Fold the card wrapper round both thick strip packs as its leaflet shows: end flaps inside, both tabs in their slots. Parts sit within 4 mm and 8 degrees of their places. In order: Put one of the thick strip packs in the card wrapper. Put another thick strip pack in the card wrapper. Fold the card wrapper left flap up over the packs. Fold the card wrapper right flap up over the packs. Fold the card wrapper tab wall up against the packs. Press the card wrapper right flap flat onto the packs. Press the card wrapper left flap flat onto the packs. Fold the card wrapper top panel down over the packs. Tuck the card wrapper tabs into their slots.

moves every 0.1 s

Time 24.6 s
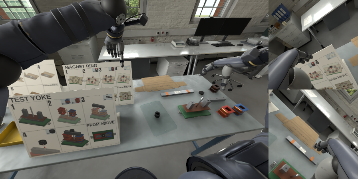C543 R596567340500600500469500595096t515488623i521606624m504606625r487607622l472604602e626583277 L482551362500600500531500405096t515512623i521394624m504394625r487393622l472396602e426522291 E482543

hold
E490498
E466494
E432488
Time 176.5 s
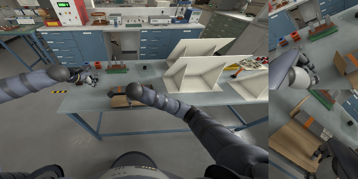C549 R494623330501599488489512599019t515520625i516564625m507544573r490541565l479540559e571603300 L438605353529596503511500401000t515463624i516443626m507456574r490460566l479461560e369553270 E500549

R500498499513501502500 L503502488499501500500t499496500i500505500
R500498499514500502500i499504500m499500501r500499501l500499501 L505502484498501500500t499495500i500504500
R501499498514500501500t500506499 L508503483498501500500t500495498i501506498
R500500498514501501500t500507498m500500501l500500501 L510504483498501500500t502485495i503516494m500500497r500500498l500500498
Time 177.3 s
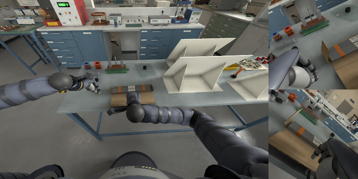C549 R494621330497596529492470595015t515526623i515569625m507544574r490540566l479539560e576606296 L446608340529596497509494401000t515459624i517448626m507456571r490460563l479461557e368554269 E500549

R500501498511500501500t500502500 L523509496497500499500m500500497l500500498e509501519
R500503499509500501500 L526511496497500500500m500500498r500499498l500499499e511501523
R500504500507500501500t500501501 L527511496t501496498r500499499l500499499e512503523
Rt500500501 L524512497499500500500
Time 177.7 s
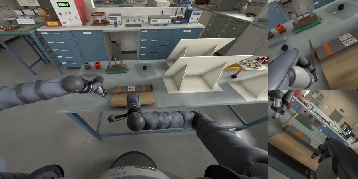C549 R494622329496591542492458590014t515527624i515569625m507544574r490540566l479539560e577607294 L456612338530595493509490401000t514459624i517448626m507456568r490459560l479460555e373555278 E500549

L520513499i501504498
R500501500t500499500 L517513501t501496499i501503499
L515513501i501503499
L512512501
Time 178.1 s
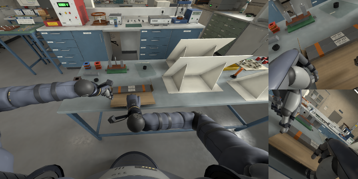C549 R494623330495590543492456590016t515525624i515569625m507544574r490540566l479539560e578607294 L465619337530595493509490401000t514459624i517448626m507456568r490459560l479460554e378559285 E500549

L510510500
L506505500
hold
Rt500499500
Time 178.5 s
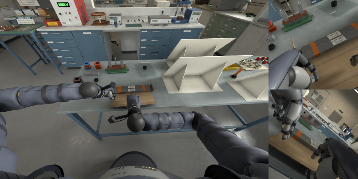C549 R494623330495590543492457590016t515525624i515569625m507544574r490540566l479539560e577607294 L468622337530595493509490401000t515459624i517448626m507456568r490459560l479460554e380561288 E500549

Lt500497499
hold
L500501499
R500499501 L499502499
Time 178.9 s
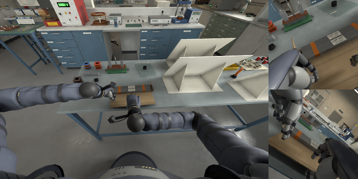C549 R494623330495590543492457590017t515524624i515569625m507544574r490540566l479539560e577607294 L468622337530595493509490401000t514459624i517448626m507456568r490459560l479460554e380561287 E500549

L499503499
R499500500499500499500 L500504499
R499501500t500501500 L500504499
L500504500
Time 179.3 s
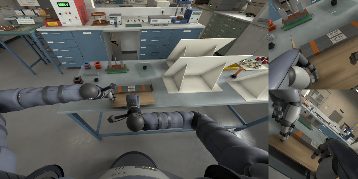C549 R494623330496591542492457590018t515523625i515569625m507544574r490540566l479539560e577607294 L468624337530595493509490401000t514459624i517448626m507456568r490459560l479460554e380562287 E500549

R500500501499500500500 L501504500
Lt501492497i501508497m500500501r500500501l500500501
R499499501t501503499 Lt503481491i504519491r500499500
L500502500t504471485i506528484m500500498r500499499l500500499
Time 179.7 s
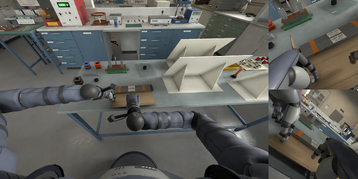C549 R494623330496591542492458590019t515522625i515569625m507544574r490540566l479539560e577607295 L468624337530595493509490401000t514459624i517450625m507456568r490459561l478460555e380562288 E500549

R500499501t501504499 Lt503479490i505520490m500500497r500499497l500499498
Lt502488494i503511495m500500497
Lt502498498i502501499m500500497r500499497l500499498
Rt501504500 L499504500t501501499i501499500l500499498
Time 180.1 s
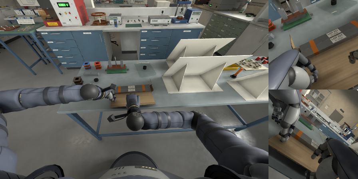C549 R493623330496591542492458590018t515523624i515569625m507544574r490540566l479539560e577607295 L468624337530595493509490401000t513458622i519450625m507456565r490458558l478459553e380562288 E500549

L500505500m500499500r500500499l501500499
L500506500t501496498i500505498m500500502r500501502l501501502
Rt501505499 L500506500t503483493i503517492m500500503
L500506499t505472487i505527485m500500501r500500501l500500501
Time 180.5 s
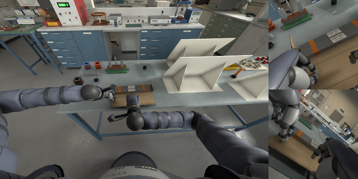C549 R494623330496591542492458590019t515523625i515569625m507544574r490540566l479539560e577607295 L468625338530595493509490401000t513459622i517450624m507456566r490458558l479459553e380563288 E500549

L499507499m500499499r500499499l500499499
Rt500505499 Lt505473488i506526486m500499498r500499498l500499498
Rt500506499 Lt503506503i500497502m500501509r500502508l501502507
L499507499t503503503
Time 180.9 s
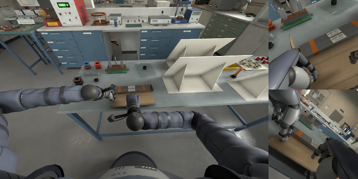C549 R493623330496591542492458590018t515523624i515569625m507544574r490540566l479539560e577607295 L468625338530595494509491401000t511457622i517450625m507456566r490458559l479459553e380563288 E500549

Lt504502503i500498501
Lt503500502
Lt503496499i501509497m500500499l500500499
Rt501507499 L501508498t505484493i504522491m500500497r500500497l500500497
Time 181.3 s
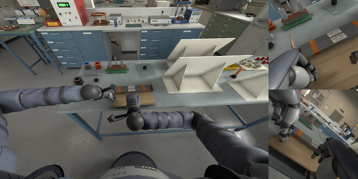C549 R494623330496591542492458590018t515523625i515569625m507544574r490540566l479539560e577607295 L468625338530595494509491401000t512457624i517447626m507457574r490460566l479461560e380563288 E500549

Lt506473486i506532483
Li507531483m500500497r500500497l501500497
R500498502t500508498 Lt506481492i504521490m500500497r500500497l501500498
R499498502499500500500 Lt508479491i505523488m500500497r500500497l500500498
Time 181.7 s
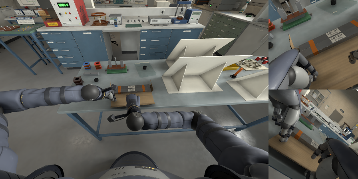C549 R493623330496591542492458590018t515523625i515569625m507544574r490540566l479539560e577607295 L468625338530595493508490401000t510456622i517452625m507457571r490460563l479461556e380563288 E500549

R499498503 Lt508478490i505524487m500500497r500500497l500500498
Rt500509498 Lt508476489i505526486m500500497r500500497l500500498
R500498503 Lt509473487i506528484m500500497l500499498
R500497503 Lt507481491i504521489m500500497r500499497l500499498
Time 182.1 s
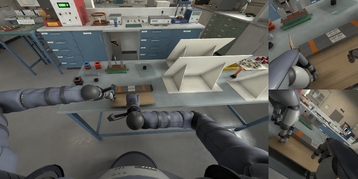C548 R493623331496591541492458591019t515522625i515569625m507544574r490540566l479539560e576607295 L468625338530595493508490401000t510455622i517452625m507457566r491460559l479460554e380563288 E500549

R500497504t501510498 Lt506490496i503512495m500500497l500499498
R499497505t500511498 Lt505499499i502503499m500500497r500499497l500499498
R499497505 Lt504497499i499503499m500499498r499499499
R500498506t501513498 Lt504488494i498508495m500499501r499498500l500499500
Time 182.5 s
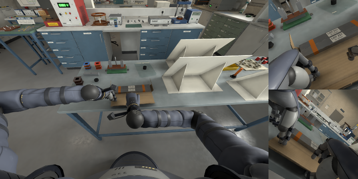C548 R493622332496591541492459591020t514521625i515569625m507544574r490540566l479539560e576607296 L468625337530595493508490401000t512453621i521455624m507456563r490459556l478459551e380563288 E500549

R500499506 Lt505479488i503522486m500499501
R500499506t501515497 Li506522486
R499499506 L497508501t507480489i507519489m500499498r500499499l500499499
R500499505t500513497 Lt506487493i506511493
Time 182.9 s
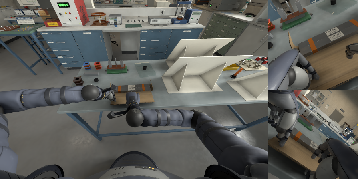C549 R493621333496591541492459591017t516524625i515569625m507544574r490540566l479539560e576606296 L468626337530595493508490401000t510447617i519464619m507455564r490458557l478458552e380563288 E500549

R501498504 L498507500t505488494i506510493r500499498
Rt500513497 L498508500t505488495i506510492
R500500504 Lt505489496i507509492m500500499l500500499
Rt499513497
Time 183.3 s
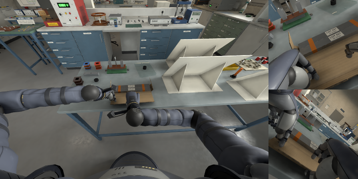C548 R493621334496591541492459591017t516524625i515569625m507544574r490540566l479539560e576606296 L468626338530595494508491401000t509446617i520465617m507454562r490457555l478457550e380563288 E500549

Lt504492498i506505495m500500499
Lt503500502i504496500m500499498r500499498l500499499
Rt499513497 Lt502508506i504490503l500499498
Rt498513497 L498510500t501514508i503486505m500500499r500499499l500500499
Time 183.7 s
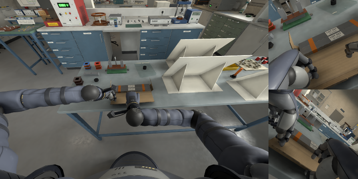C548 R493621334496591541492459591018t516524625i515569625m507544574r490540566l479539560e576606296 L468625338530595494508491401000t510446617i520462617m507453561r490456554l477457549e380563288 E500549

L499512500i502488505m500502503r500501502l501502502
Lt499512506i499495502r500501503l501502503
R501499503 Lt499513505i499497501m500502504r500501504l501502504
Rt500513496 L500511497i500498501m500502505r500501504l501501503
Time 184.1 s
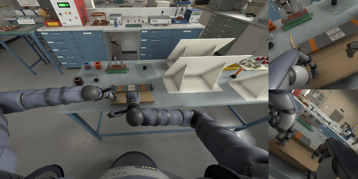C548 R493621334496591541492459591016t514525624i515569625m507544574r490540566l479539560e576606296 L468626338530595495509492401000t511447621i522451621m507454562r490457557l478459551e380563288 E500549

L500512496l501501503
Rt500511497 L501513496m500501505r500501502
Rt500509498
Ll500500501
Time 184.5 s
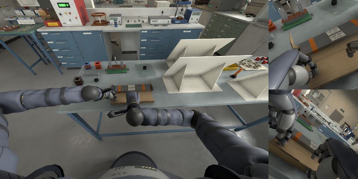C548 R493621334496591541492458591014t514528623i515569625m507544574r490540566l479539560e576606296 L468626338530595495509492401000t511447621i522450621m506455565r490459560l478460555e380563288 E500549

Rt501507498
L501513497m500501503
Rt501506499
Rt501505499
hold
Rt501505499
Rt501504499
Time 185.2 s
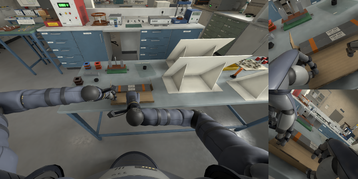C548 R493621334496591541492458591014t515527624i515569625m507544574r490540566l479539560e576606296 L468626338530595495509492401000t511447621i522450621m506455565r490459560l478460555e380563288 E500549

Rt501504500
R500501503t501503500
R500502503499501500500
R499503504
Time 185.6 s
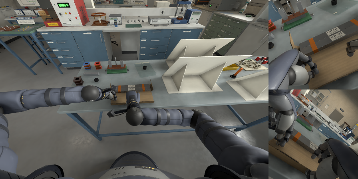C548 R493621334496591541493459591016t515525624i515569625m507544574r490540566l479539560e576606297 L468626338530595495509492401000t511447621i522450621m506455565r490459560l478460555e380563288 E500549

R499503504
R499503505
R499503506500501500500t502504499
R499503507
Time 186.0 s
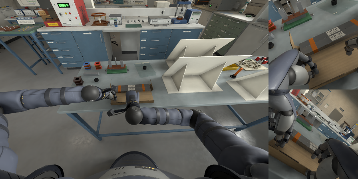C548 R493621335496591541493459591017t514525624i515569625m507544574r490540566l479539560e575606297 L468626338530595495509492401000t511447621i522450621m506455565r490459560l478460555e380563288 E500549

R500503507
R500503506
R499504506
R499504507t503505499
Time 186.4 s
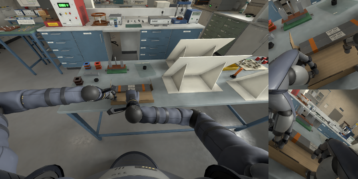C548 R493621337497591541494459591017t514524624i515569625m507544574r490540566l479539560e575606297 L468626338530595495509492401000t511447621i522450621m506455565r490459560l478460555e380563288 E500549

R499504507t503505500
R500504506
R499503505
Rt504505499
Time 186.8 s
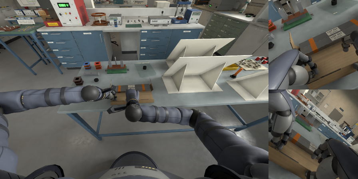C548 R493621338497591541494459591018t514523625i515569625m507544574r490540566l479539560e575606297 L468626338530595495509492401000t511447621i522450621m506455565r490459560l478460555e380563288 E500549

Rt504506499
hold
Lt499514504
hold
R499504503t504507499 Li501499501
R499504504
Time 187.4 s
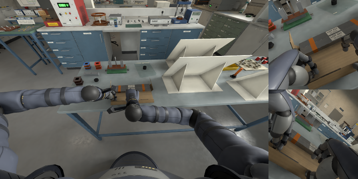C548 R492621338497591541494459591018t515523625i515569625m507544574r490540566l479539560e575606297 L468626338530595495509492401000t511447620i523450622m506456566r490459560l478460555e380564288 E500549

R499505505 L500513497
R499505505
R499505505
R499505505t504508499 L501514498
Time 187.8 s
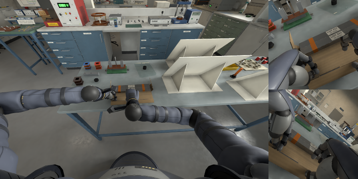C548 R492621339497591541493459591018t514523625i515569625m507544574r490540566l479539560e575606297 L467626338530595495509492401000t511446620i523450622m506456566r490459560l478460555e380564288 E500549

R499505505
R499506505 Lt499514505i500499500
Rt505509498
R500505504
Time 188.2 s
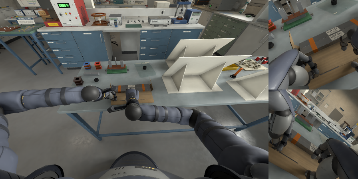C548 R492621340496591541493459591018t515523625i515569625m507544574r490540566l479539560e575606298 L467626338530595495509492401000t511446620i523450622m506456566r490459560l478460555e380564288 E500549

hold
hold
hold
Rt501504500
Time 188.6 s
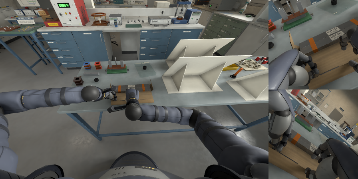C548 R492621340496591541493459591014t518527624i515569625m507544574r490540566l479539560e575606297 L468626338530595495509492401000t511446620i523450622m506456566r490459560l478460555e380564288 E500549

Rt500503500 Li499499500
Rt499502500
hold
Rt498501500
Rt498500500
Li501499501
Rt497499500
hold
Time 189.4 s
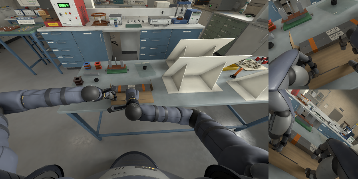C548 R492621340496591541494458591014t517527624i515569625m507544574r490540566l479539560e575606297 L468626338530595495509492401000t511446620i523449622m506456566r490459560l478460555e380564288 E500549

Rt497498500
Rt497498500
Rt496498500
Rt496497501
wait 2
Rt497497500
Rt497497500
Rt497497500
hold
Rt498497500
hold
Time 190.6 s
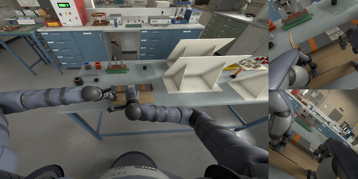C548 R492621340496591541494458591017t514524624i515569625m507544574r490540566l479539560e575606297 L468626338530595495509492401000t511446620i523449622m506456566r490459560l478460555e380564288 E500549

hold
Rt499497501
hold
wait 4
R501505501t500497500
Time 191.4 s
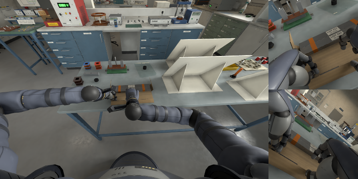C548 R492621340496591541494458591017t514524625i515569625m507544574r490540566l479539560e575606297 L468626338530595495509492401000t511446620i523449622m506456566r490459560l478460555e380564288 E500549

R501503496
R502500491499500499500 L500513498
R502500490 L499508498i499500500
R503502491498500499500t501500500 L498502499
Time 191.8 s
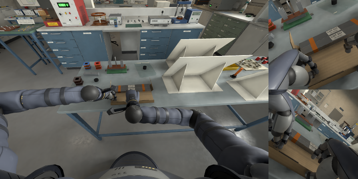C549 R493620336497591541494459591020t514521625i515569625m507544574r490540566l479539560e575606296 L467626338530595494509491401000t512447620i522449622m506456567r490459560l478460555e380563287 E500549

R506503493496500499500t501501500 L497496501
R509502494494500500500t501502500 L495490502i501499500
R511502497494499501500t500502500e513497499 L494486503500500500500
R514502501495499502500t500502500 L493486504t502490496i501510497r500500501
